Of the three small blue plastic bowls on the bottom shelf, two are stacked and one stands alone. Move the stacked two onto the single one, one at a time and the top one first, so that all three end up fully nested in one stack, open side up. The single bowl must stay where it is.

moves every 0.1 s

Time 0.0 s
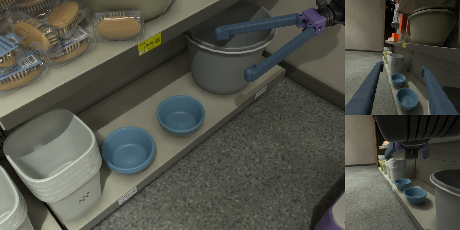C549 R547672459407519467467500594190e650545474

R500498500500500500460
R496501496501500499460
R490505491501499497460
R482511484502497495460
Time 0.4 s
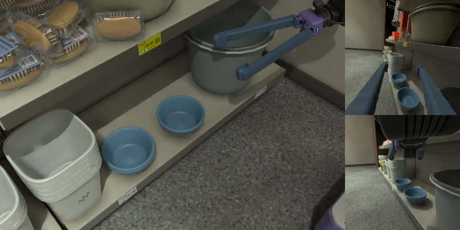C549 R545673457408521467466500594146e647544473

R475516479503496492460
R469520474505496490460
R466521472506496489460
R465521471507495489460
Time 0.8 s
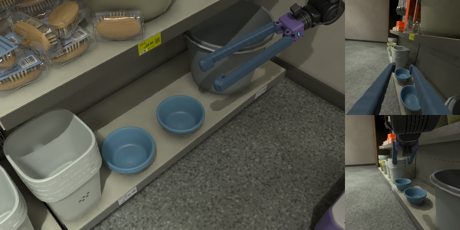C549 R530683445415536462459498591058e631539467

R465522471507494490468
R465522471508494490500
R465522472508495490500
R466521471509495491500
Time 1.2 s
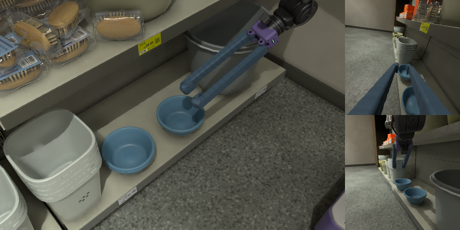C549 R514694432425552460450495586040e610533456

R466523472510495492500
R466524472510495492500
R466525473510495492500
R466526474510495493500
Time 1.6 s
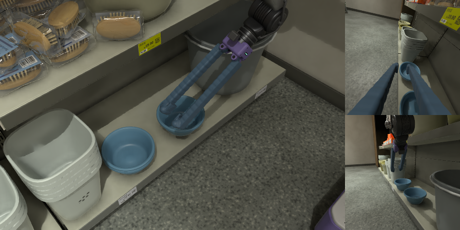C549 R499706420435566462441489580040e591532441

R467528474510496494500
R468529475510497494500
R470530477511497495500
R474531480510497495500
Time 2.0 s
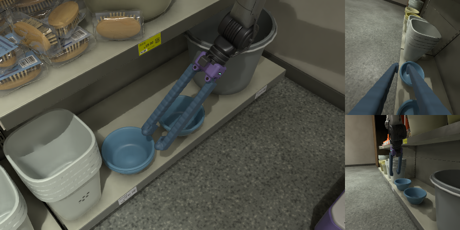C549 R486720409444576467435483574040e575536424

R479530484509499496500
R485523490507500498500
R491516494505500499500
R495510498503501499500
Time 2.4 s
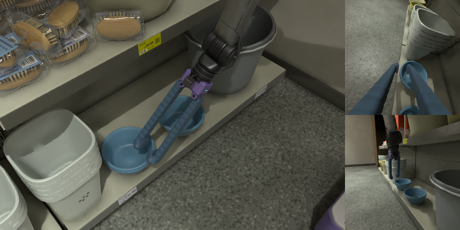C549 R480730405447581473433480571040e568542414

R497504499
R499500500502500500500
hold
R500498500
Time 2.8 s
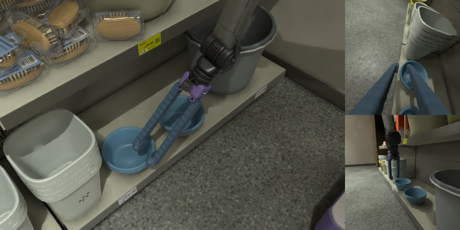C549 R480731405448581474433479571040e566543412

hold
hold
hold
hold
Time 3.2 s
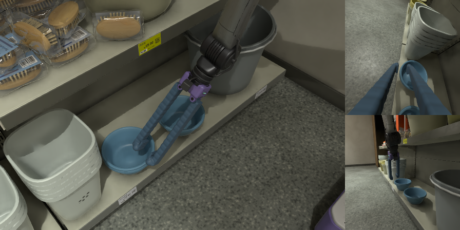C549 R480731405448581474433479571040e567543412

R501496500
hold
hold
hold
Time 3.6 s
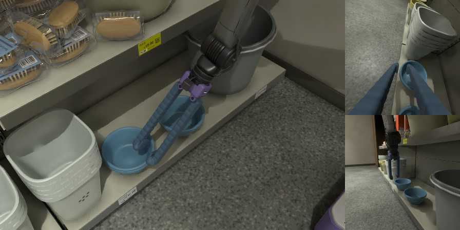C549 R480731405448581475433479571040e567542412

R498505499
R496513499
R495520498
R494521498
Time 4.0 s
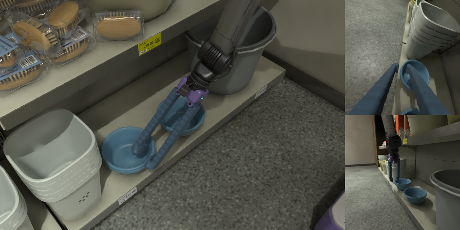C549 R478738405448581474432480571040e566549411

R494519498
R495515498
R496509498
R497505499
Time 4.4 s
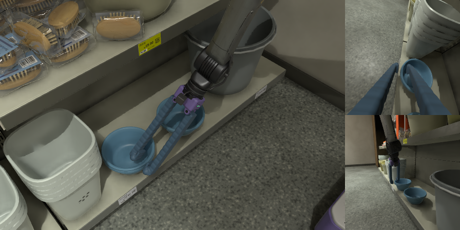C549 R476744404448581474433479571040e566557410

hold
hold
hold
R500499500500500500460
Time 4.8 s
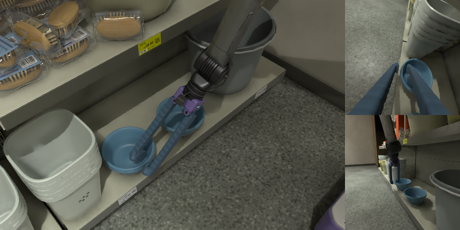C549 R476745404448581474433479571039e566558410

hold
hold
hold
hold
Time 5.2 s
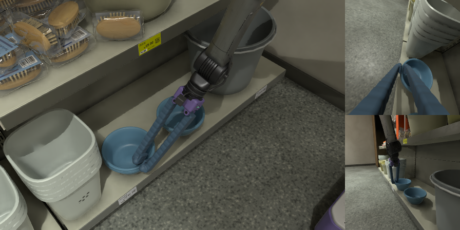C549 R476745404448581474433479571008e566558410

hold
R501492500
R501485500
R500476500
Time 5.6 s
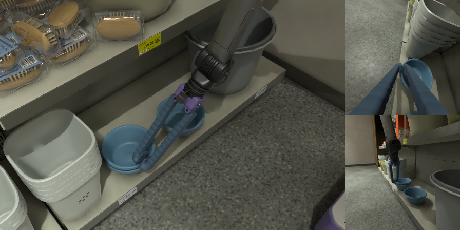C549 R476741404447581475433479571008e566555410

R500469500
R503463501
R506461504
R511467509
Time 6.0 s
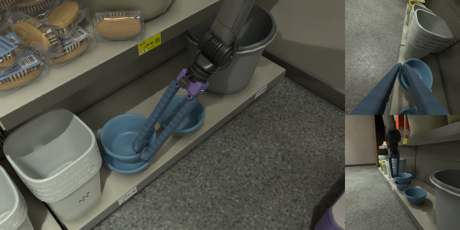C549 R478726406447581475433478571008e566540411

R515476513
R514487513
R511494510
R506497506500500500500
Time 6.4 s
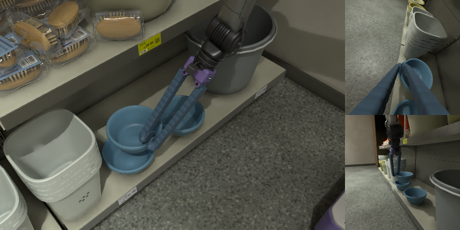C549 R483721410448581474433479571008e569534416

R503497504
hold
hold
hold
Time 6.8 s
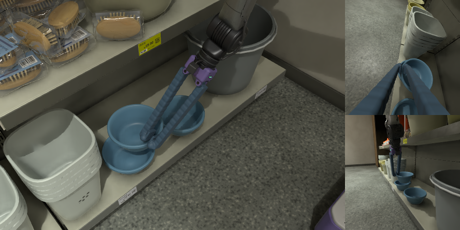C549 R484721411448581474433479571008e570533417

R507498506501502500500
R514498513500504500500
R521498520500507501500
R525499525500509500500
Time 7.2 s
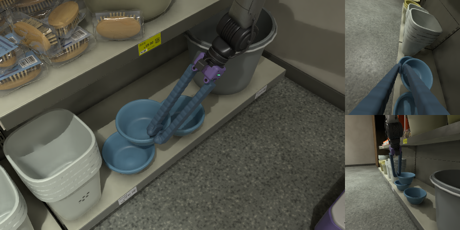C549 R490721418445581479439479576008e572532420

R528498528500511500500
R528499529500513499500
R528499530500514499500
R527499530501514500500
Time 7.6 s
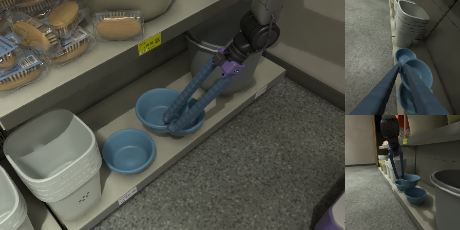C549 R502721431442581489455480587008e578529428

R527501531501515500500
R526507530501514499500
R521519525500512499500
R514530519501510500500
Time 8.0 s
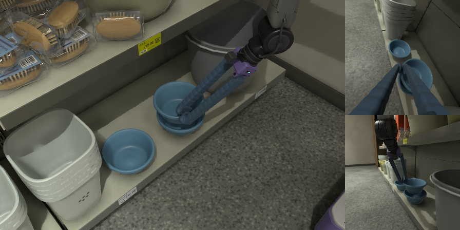C549 R512728443442581500473480594008e583532433

R506534510501507500500
R501531503501504500500
R499526500
R500520500
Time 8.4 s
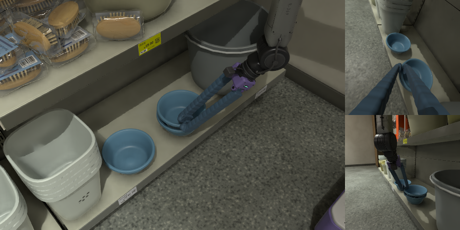C549 R513742444442581503477480595008e583546433

R500512499
R500506500
R501502500501501500500
hold
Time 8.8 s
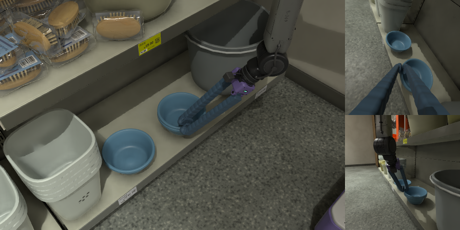C549 R513745445442581504478479595008e583551433

hold
R500499499500500500532
hold
R500498500
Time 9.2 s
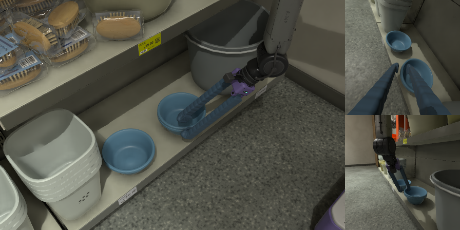C549 R513745444442581504478479595039e583551433

hold
R501497500
R503490500
R505481499500499500500
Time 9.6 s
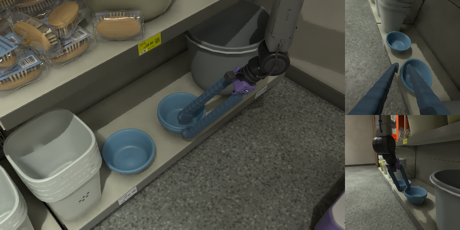C549 R514742444441581504478479595040e583549433

R504472495500497500500
R500467488500495500500
R488472478499492500500
R476481469499489499500
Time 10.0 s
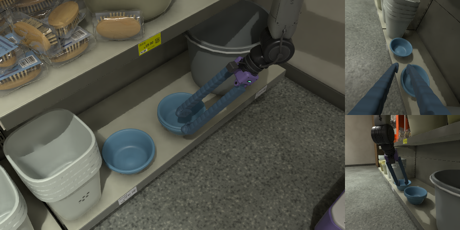C549 R511731437441581499469479593040e582538432

R469491466499487499500
R467494465500486500500
R467498465500485501500
R467498465499485501500
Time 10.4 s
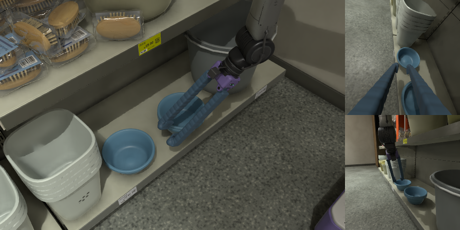C549 R497729422443581487450479584040e574536423

R468500466499486500500
R467501467499487500500
R471505472500489501500
R477508477500492501500
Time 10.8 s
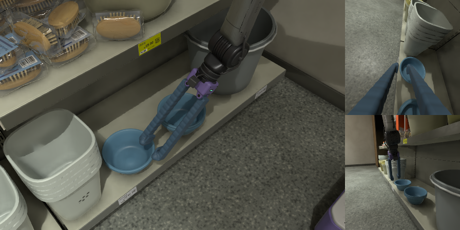C549 R484732409447582477436479574040e568541415

R485510485499495501500
R491508492499497501500
R496505497
R498501499
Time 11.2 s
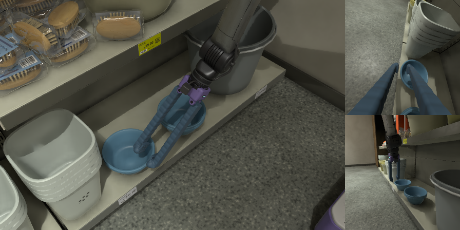C549 R480736406448581474433480571040e567547412

R499499500
hold
hold
hold
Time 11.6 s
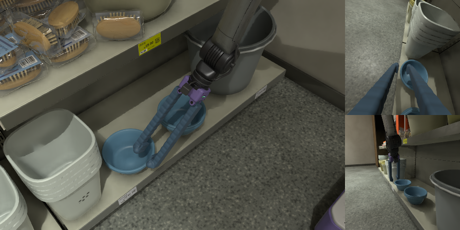C549 R480736406448581474433480571040e567548412

R498505499
R495512498
R493518496
R492519497501500501500
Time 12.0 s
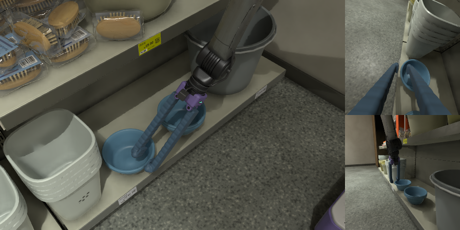C549 R477742405448581474433480571040e567554411

R494518497
R495513498
R497508498
R497505499
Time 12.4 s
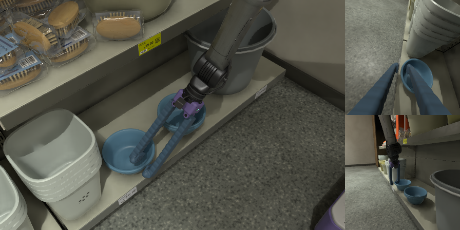C549 R476748404448581474433479571040e567561409

hold
hold
hold
R500499500500500500460
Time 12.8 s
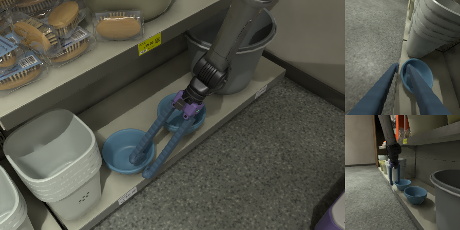C549 R475749404447581474433479571039e567562409

hold
hold
hold
hold
hold
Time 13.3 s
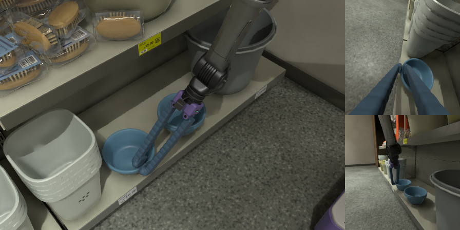C549 R475749404448581474433479571010e567563409

R500491500
R500482500
R501471499
R501462500
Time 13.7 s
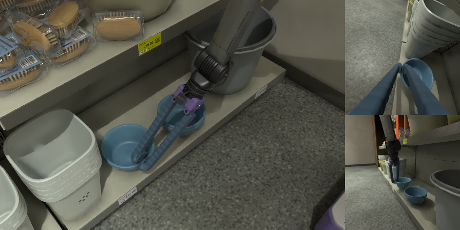C549 R475740404447581475434478572010e566555409

R502455501
R505453502
R510460507
R514469513
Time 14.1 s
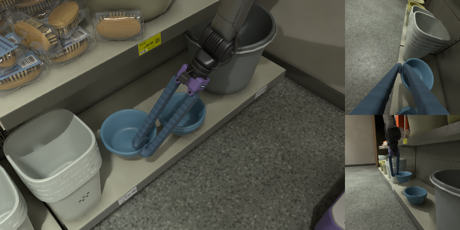C549 R478723406447581476434478572010e566536411

R515482514
R513491511
R508496507
R504498504
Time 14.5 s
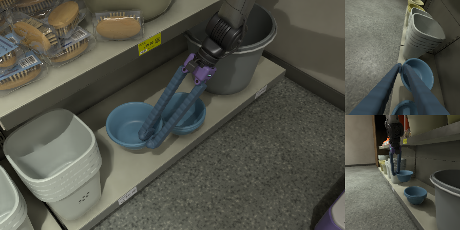C549 R483719410447581474433479571010e570532416

hold
hold
hold
R507498506500502500500
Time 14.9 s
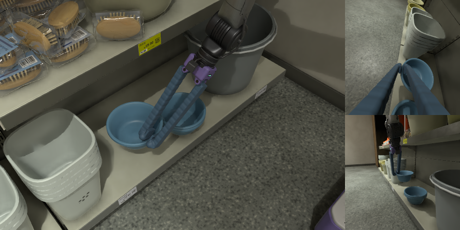C549 R483720411448581474433479571010e570532416

R514498513500504500500
R521497520500506501500
R526498524500509500500
R528498528500512500500
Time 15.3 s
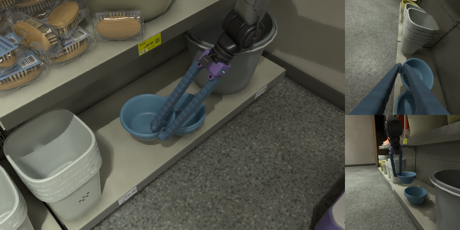C549 R493719421444581480442479579010e574529422

R527499529501513500500
R527498530501514499500
R527498530500515499500
R528502531500514499500
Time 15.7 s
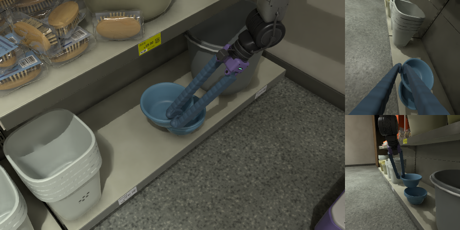C549 R505720434442581493461480590010e580527429

R526508530501513500500
R521519525501512500500
R514530518501511500500
R506534510501507500500
